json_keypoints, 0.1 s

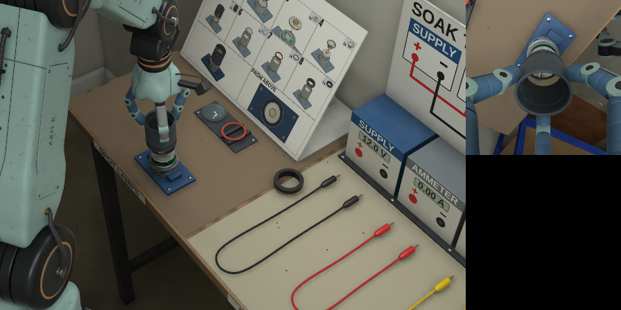R 413 -93 133, 0 0 -100, -76 65 0, 54, tips 0 -35 146, 31 17 146, -31 18 146. Base. Camera -595 -373 1169, 67 9 -73, 14 -99 0
{"arm": {"points": [413.3, -93.1, 253.4, 441.3, -116.9, 133.3, 384.5, -68.9, 133.5], "thumb": [0.0, -35.0, 146.2], "index": [31.1, 16.7, 145.9], "middle": [-30.6, 17.5, 146.1]}, "base": [0.0, 0.0, 0.000]}

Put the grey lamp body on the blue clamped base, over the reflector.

{"arm": {"points": [413.6, -93.9, 241.0, 438.4, -109.6, 120.9, 387.9, -77.9, 121.1], "thumb": [0.0, -27.4, 144.1], "index": [20.9, 10.5, 142.4], "middle": [-20.7, 12.2, 143.0]}, "base": [-0.2, 0.1, 0.000]}
